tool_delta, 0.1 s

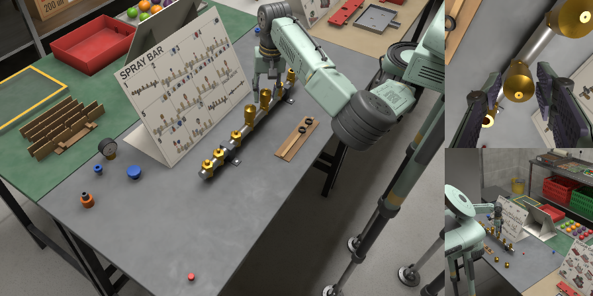R 131 723 861, 0 100 0, -100 0 -1, 43. Base. Camera 830, 0 75 67, 100 0 0

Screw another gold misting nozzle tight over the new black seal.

R500500500500500443500
